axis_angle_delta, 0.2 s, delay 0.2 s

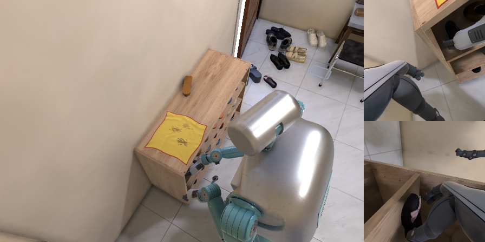R 514 -2 466, 82 1 -58, 1 100 4, 78, tips 15 0 124, 21 93 125, 4 93 125. L 345 141 542, -19 -7 -98, -92 -33 20, 96, tips 15 12 123, 21 -106 124, 4 -106 125. Camera 170 425 1853, 32 -42 -85, -86 -51 -7

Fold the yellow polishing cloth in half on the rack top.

right position: -7.2 -0.3 5.9; rotation: 0.06 0.91 0.41 12.3; gripper: 5.6; thumb: 0.0 1.3 0.0; index: 0.0 -1.2 0.0; middle: 0.0 -1.2 0.0
left position: -0.3 4.9 0.1; rotation: 0.75 0.01 -0.66 0.2
